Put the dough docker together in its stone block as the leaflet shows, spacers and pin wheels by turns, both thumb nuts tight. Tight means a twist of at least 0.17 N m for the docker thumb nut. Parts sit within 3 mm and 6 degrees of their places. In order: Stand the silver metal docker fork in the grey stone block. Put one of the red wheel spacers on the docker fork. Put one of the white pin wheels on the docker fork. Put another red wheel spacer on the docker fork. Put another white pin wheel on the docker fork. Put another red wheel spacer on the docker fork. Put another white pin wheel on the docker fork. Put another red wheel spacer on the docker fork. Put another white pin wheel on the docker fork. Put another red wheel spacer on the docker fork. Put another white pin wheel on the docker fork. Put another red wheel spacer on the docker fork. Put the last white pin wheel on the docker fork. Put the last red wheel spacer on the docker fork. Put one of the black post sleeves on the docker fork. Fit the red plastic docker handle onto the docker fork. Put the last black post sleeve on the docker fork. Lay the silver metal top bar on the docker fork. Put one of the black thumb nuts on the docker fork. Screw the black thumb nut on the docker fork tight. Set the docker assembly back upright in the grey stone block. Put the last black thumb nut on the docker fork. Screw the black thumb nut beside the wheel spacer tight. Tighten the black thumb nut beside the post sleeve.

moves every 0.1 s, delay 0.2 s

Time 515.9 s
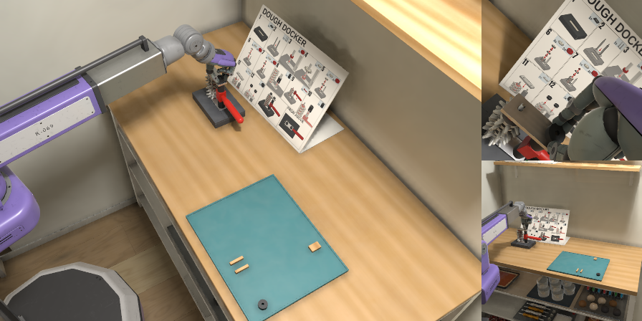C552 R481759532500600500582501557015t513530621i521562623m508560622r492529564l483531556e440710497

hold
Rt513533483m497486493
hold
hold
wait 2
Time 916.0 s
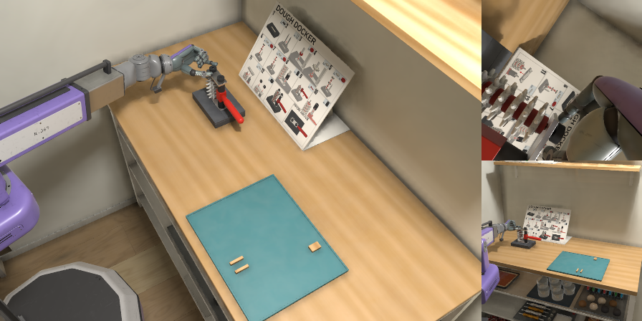C552 R472760544595516473527500596015t515523622i515572623m506534581r491531577l482532569e404743511

R501499500500503500500m500501503
R501498501500509500500m500501503
R501497502500514500500m500501503
R501497502500515500500m500501502
R500498502500512500500
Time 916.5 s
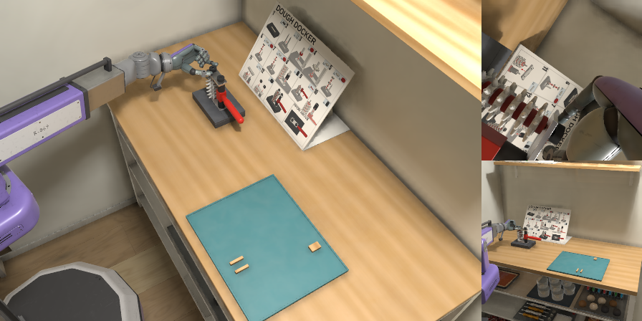C552 R472760545593516466535500594015t515523622i515572623m507535585r491532578l482532570e403743513

hold
hold
hold
Rt500503500
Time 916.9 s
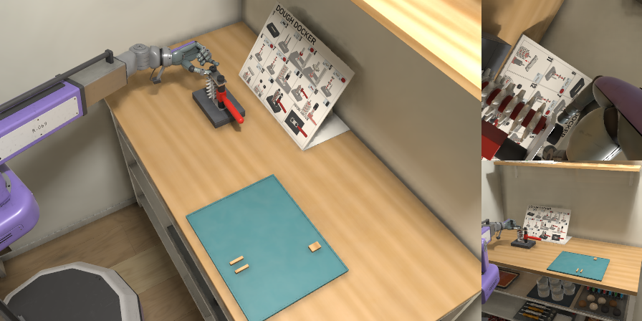C552 R472760545587516454547500588015t515523622i515572623m507536587r491532578l482532570e403743522

Rt500505500i500498500
R500499499
Rt500504500
Rt500504500i500498500
Rt500499500
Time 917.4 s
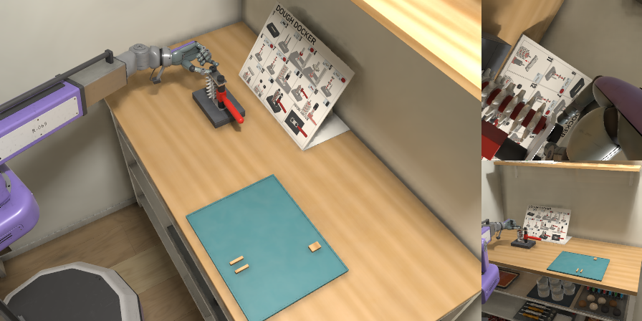C552 R472760545587516454547500588010t515528622i515570623m507536587r491532578l482532570e403743522

Ri500498500
Ri500498500
Ri500498500
Ri500497500
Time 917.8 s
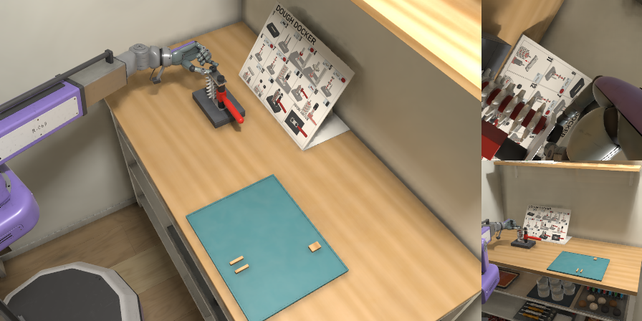C552 R472760545587516454547500588010t515527622i516568623m507536587r491532578l482532570e403743522

Ri500497500
Ri500497500
Ri500496499
Rt501509498i501492499
Rt502526490i504475492m500499497r500499496l501500497
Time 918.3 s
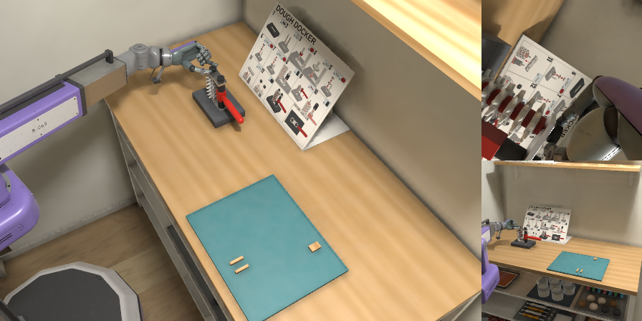C552 R472760545587516454547500588008t515527622i515564623m507536587r491532578l482532570e403743522

Rt505539480i508462482m500498496l501499496
Rt506541477i509457478m500498496r500499496l502499496
Rt506541477i509457477m500498496r500499496l502499496
Rm500498496r500499496l501500496
Rm500499496r500499496l501499496
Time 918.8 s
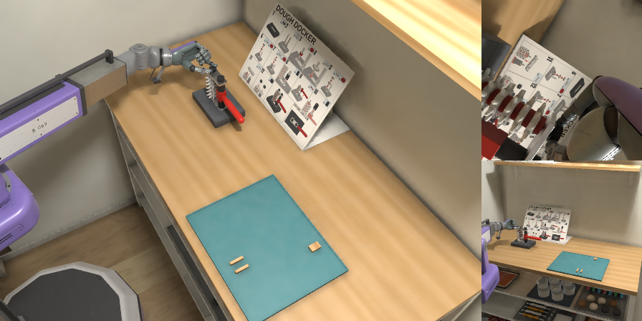C552 R472760545587516454547500588003t515530621i516562622m507534583r492531575l483531566e403743522

Rm500499496r500499496l501499496
Rm500499496r500499496l501500496
Rm500499496r500499496
Rm500499496r500499496
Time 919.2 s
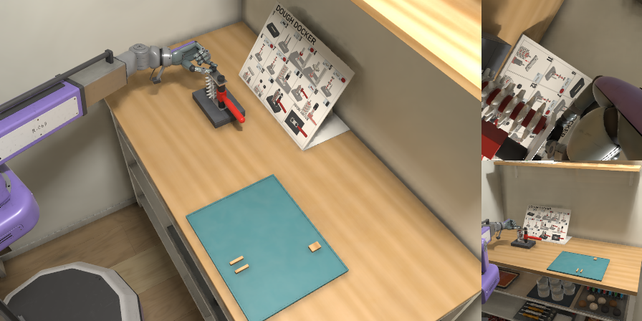C552 R472760545587516454547500588002t515530621i516562622m507533578r492529571l484530561e403743522

Rm500500496r500500496l500501499
hold
hold
Rm500500497r500500497
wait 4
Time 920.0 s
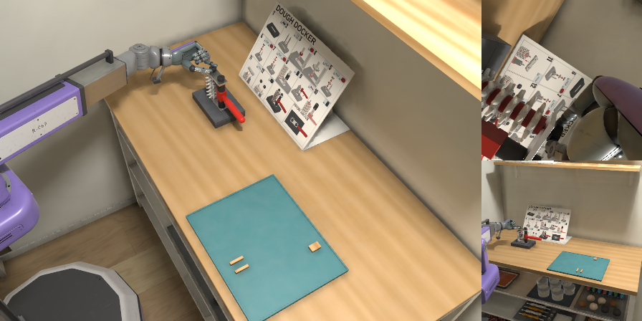C552 R472760545587516454547500588002t515530621i516562622m507532570r492529565l483531557e403743522

R501499500500509500500
R502500501500517500500
R502500502500521500500
R502499501500520500500
R501499500500514500500
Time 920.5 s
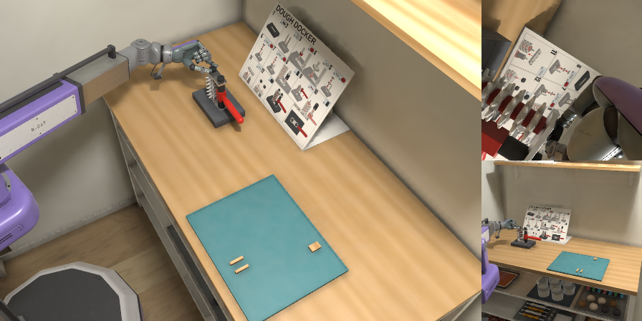C552 R473760545580516442559500581002t515530622i516562622m507532570r492529565l483531557e404743528

hold
hold
hold
hold
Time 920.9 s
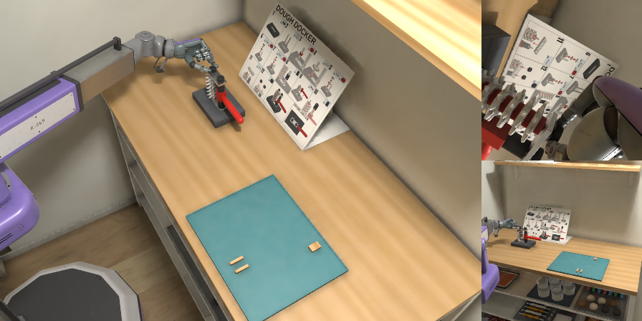C552 R473760545570516430571500571002t515530622i516562622m507532570r492529565l483531557e406743538

R501499499500507500500
R502499500500514500500
R503499501500518500500
R502499500500517500500
R501498500500512500500
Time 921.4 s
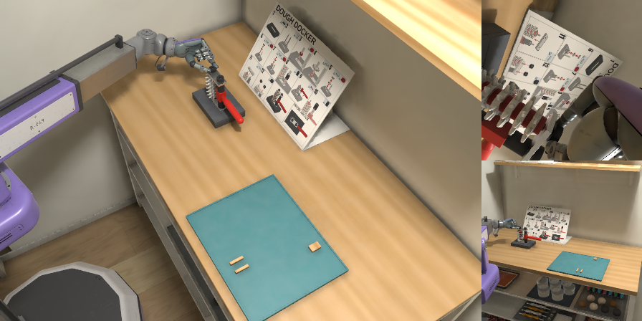C552 R473760545564516425576500565002t515530622i516562622m507532570r492529565l483531557e408743543

Rt507542475
hold
hold
R501499499500509500500
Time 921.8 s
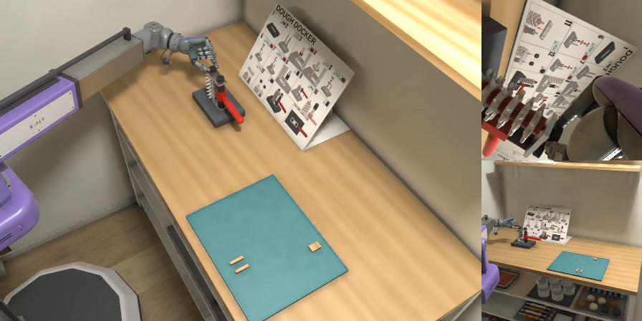C552 R473760546551516416585500552002t515529622i516561622m507532570r492529565l483531557e412743551

R503499499500516500500
R503499500500513500500
hold
hold
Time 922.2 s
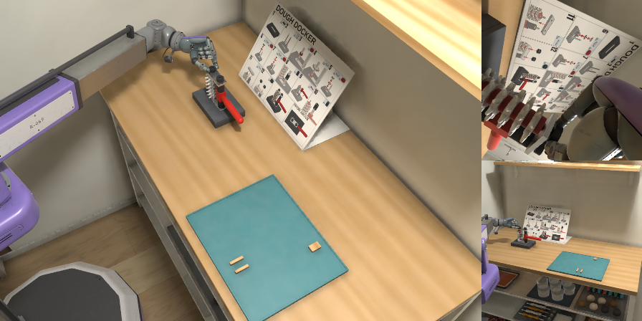C552 R473760546543516411590499543002t515529622i516561622m507532570r492529565l483531557e415744555

R499499498500502500500
hold
hold
Rt507542476i508460479
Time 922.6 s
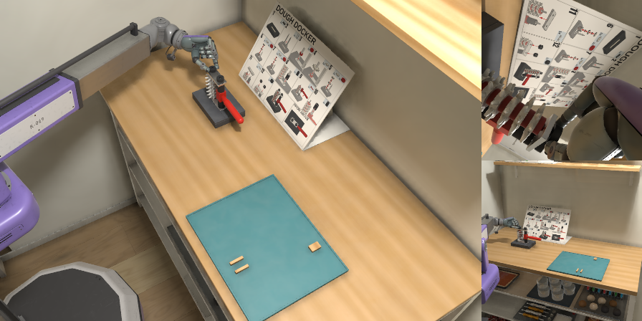C552 R473760546539516409592499539002t515529622i516561622m507532570r492529565l483531557e416744557

Rt503522492i504480493r500500499l500499500
Rt500499500i500501500r500500499l499500500
R501500498r499500500l500501500
Rt499498500r500500501l501501500
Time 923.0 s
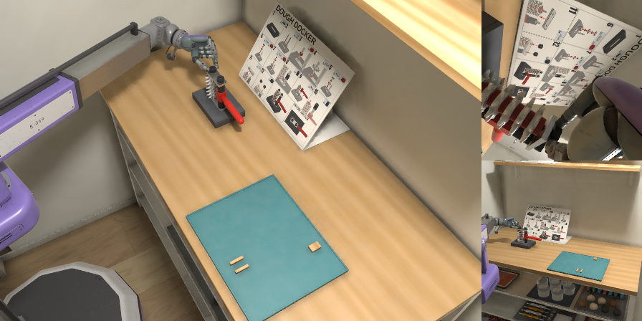C552 R473759546538516409592499539002t515530622i517562622m507532570r492529565l483531557e416743558

Ri499500500r500500501
Rt500499499r501500500
Rt500495499i499505500m500500502r500500501l500500502
Rt500492499i499510500m500501507r500500504l499500504
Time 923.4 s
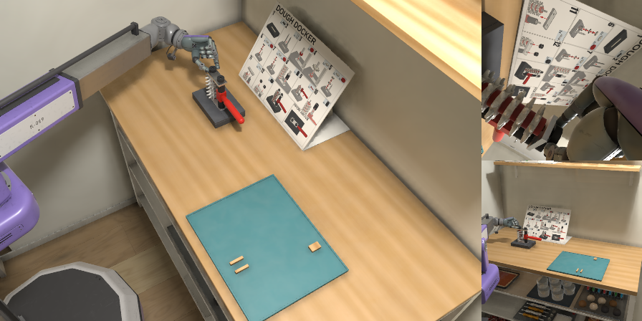C552 R473760546538516409592499538006t515527622i516564622m507532570r492529566l483532556e416744558

Rt500495500i499512500m500500509r499499506l499500509
Rt500499501i500506501m500502510r499502508l499500510
Ri500500501m500502506
Rm500501505r500502505l500500503
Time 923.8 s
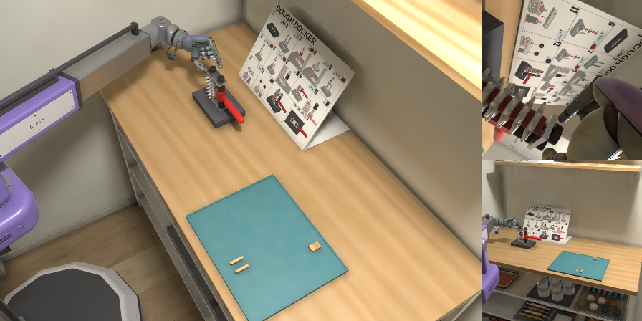C552 R473760545538516409593500538018t515520621i515575623m507532577r492528571l482531563e416744558

Rt500501500m499501503l500501502
Rm499501503r500501502l500501502
Rm500501502l500501503
R500498498m500501502
R500495498m500501502
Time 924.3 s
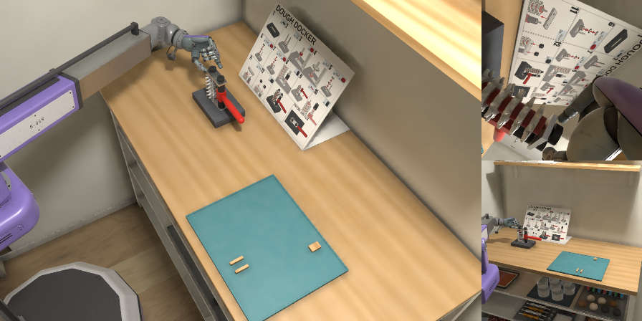C552 R473760546538516409593500538017t515522622i515573623m506534584r492531577l482532569e416744558

R501491498m500502502
R500487498m500501501
R500485498500499500500
R499486497500495500500
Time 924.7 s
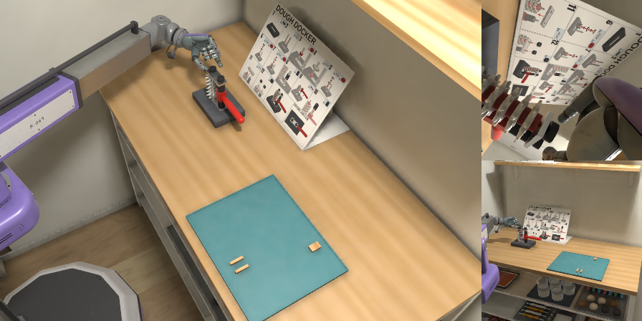C552 R473758545538516409593500538017t515522622i515573623m506536587r491531578l482532570e417742558

R499488496501490500500
R498490495501485500500
R498492494501481500500
R498493493501480499500
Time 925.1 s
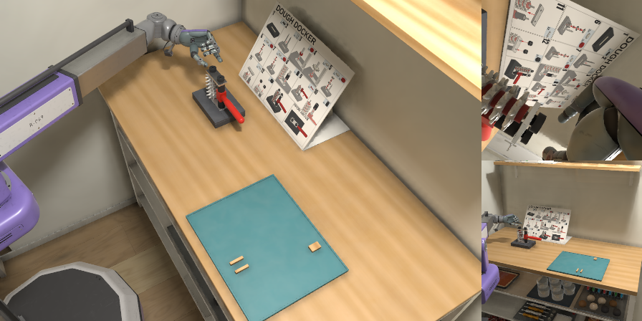C552 R473753545546517413589499546017t515522622i515573623m506536587r491531578l482532570e414738554

R499493493501480499500
R499494493501480499500
R499494493501480500500
R499494492501481500500
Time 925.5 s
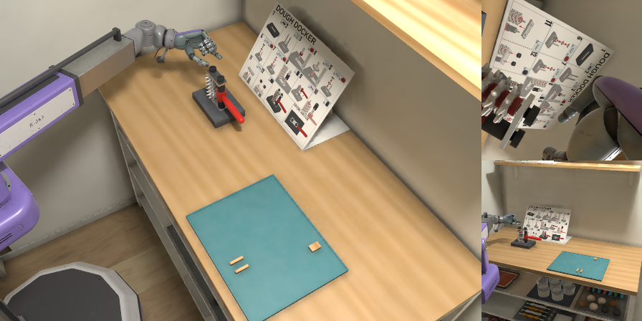C552 R474750544568517429573498569017t515522622i515573623m506536587r491532578l482532570e408735540

R500494492501482499500
R500495492500482499500
R500496493500482499500
R501496492500483499500
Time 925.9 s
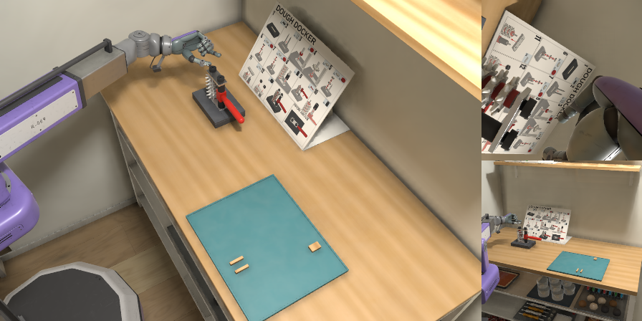C552 R474748542584517449552497585017t515522622i515573623m506536587r491532578l482532570e404733524

R501496493500483500500
R501496493500483500500
R501496493500484499500
R501497493500487499500
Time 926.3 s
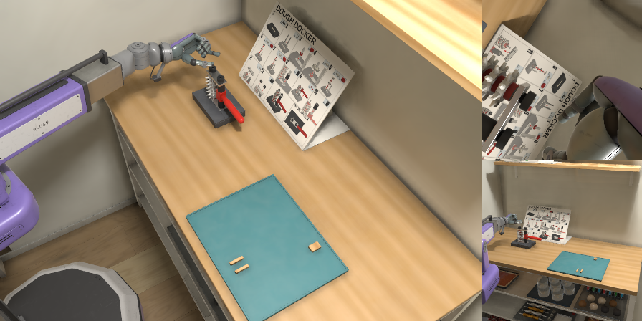C552 R474747541594516471530498595017t515522622i515573623m506536587r491532578l482532570e404732510

R501498495500490500500
R500499497
R500499498500498500500
hold
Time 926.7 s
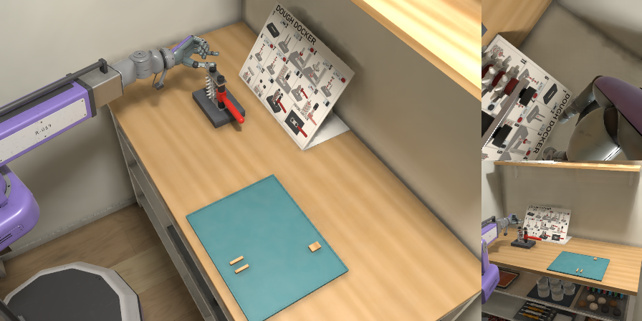C552 R475746540598516487514498599017t515522622i515573623m506536587r491532578l482532570e406732500

hold
hold
R502500498500498500500
R504502497499493501500
R506503496498486502500
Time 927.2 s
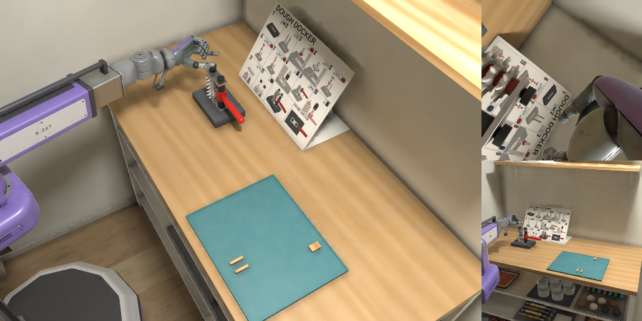C552 R475746540598515488513498599017t515522622i515573623m506536587r491532578l482532570e407732499

R506503494498481501500
R504501491499478500500
R501499489500478500500
R498497489501480499500
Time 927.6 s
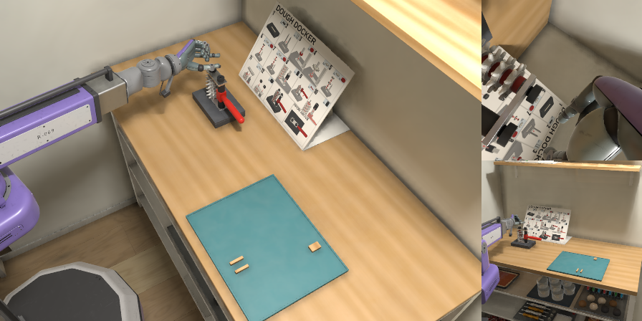C552 R477748539598517507493500600017t515522622i515573623m506536587r491532578l482532570e412732491

R497497491501485499500
R498497494501492499500
hold
hold
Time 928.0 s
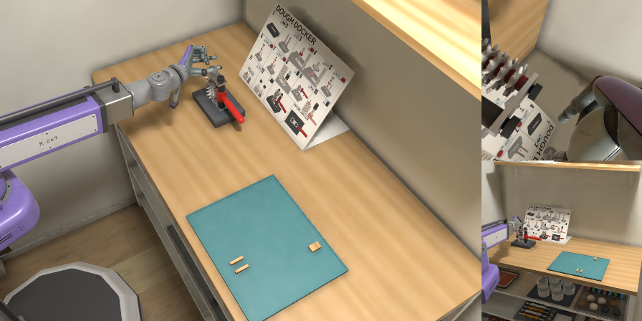C552 R476747536594515531469500595017t515522622i515573623m506536587r491532578l482532570e418732480

hold
R500500498500496500500
R501500497500493500500
R502501495499489500500
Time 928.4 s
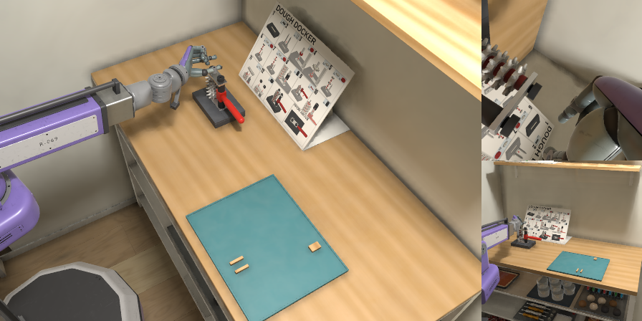C552 R476747536594515532468500595017t515522622i515573623m506536587r491532578l482532570e419732478

R503502494499487500500
R503503494499485500500
R503503494500484500500
R503503494500484500500
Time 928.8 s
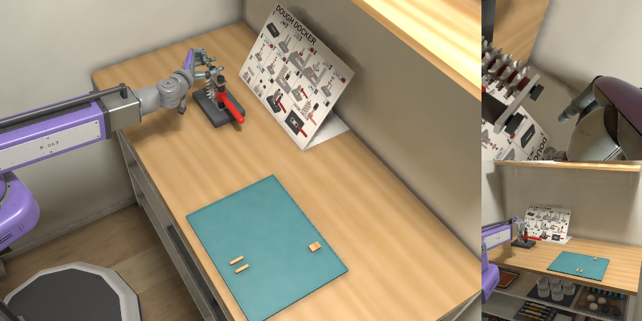C552 R477748535587515546453501588017t515522622i515573623m506536587r491532578l482532570e425732474

R504503494500484501500
R504504494499484501500
R504504494499484501500
R504504494500484501500
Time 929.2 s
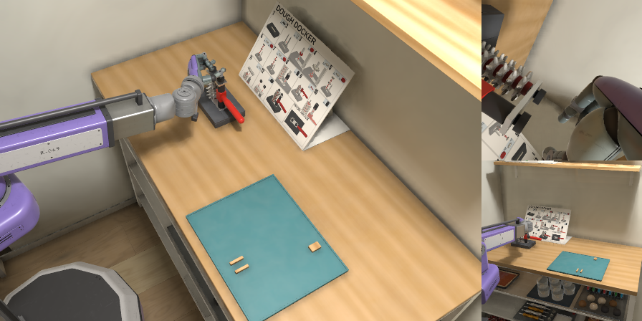C552 R477749533575516564435501576017t515522622i515573623m506536587r491532578l482532570e435734469

R505504494500483501500
R505505494500483500500
R504504495500483501500
R504503495500485501500
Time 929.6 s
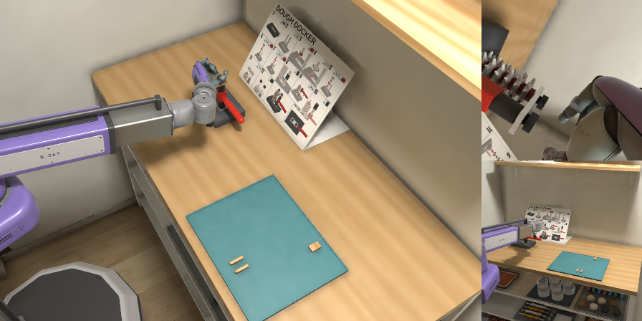C552 R478751532558517580419501559017t515522622i515573623m506536587r491532578l482532570e448735466

R503502497500488501500
hold
R500500499
hold
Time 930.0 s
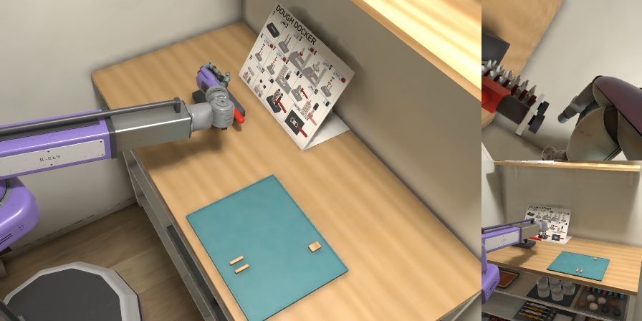C552 R479753530542517589410500543017t515522622i515573623m506536587r491532578l482532570e460737465

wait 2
R500504499
R500510499
R500512499
R499510499
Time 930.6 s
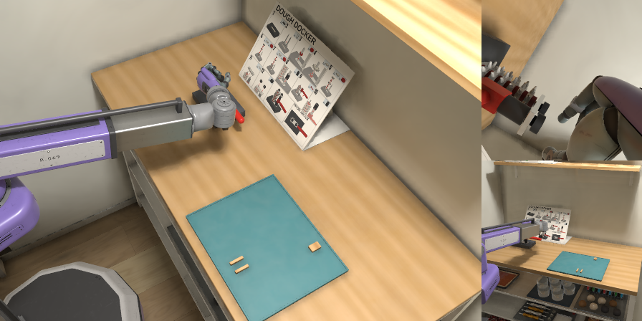C552 R479754530542517589409500542017t515522622i515573623m506536587r491532578l482532570e461737465

R499509499
R500508499
hold
hold
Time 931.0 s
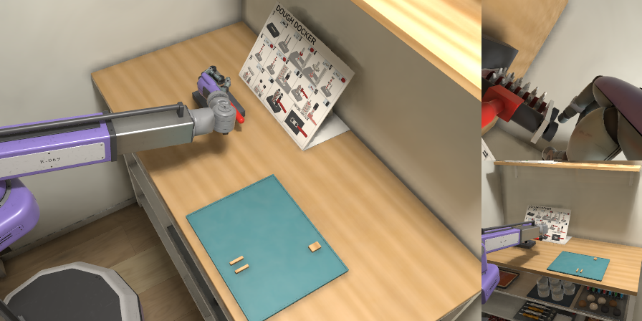C552 R479758530542517589409500542017t515522622i515573623m506536587r491532578l482532570e461742465

hold
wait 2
Rt500503500i500491499
Rt500505500i501490499
hold
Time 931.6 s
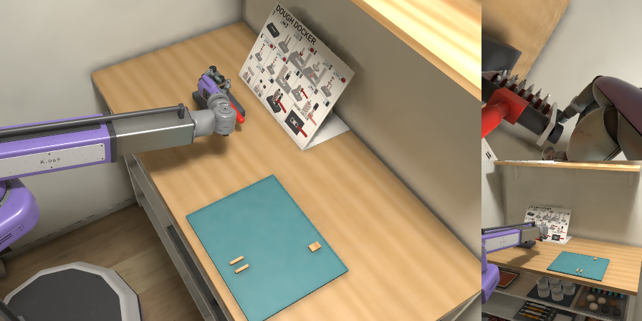C552 R479760530542517589409500542017t515522622i515573623m506536587r491532578l482532570e461743465

Rt500504500i500502500
Rt500504500
Rt500504500
Rt500505500i500502500
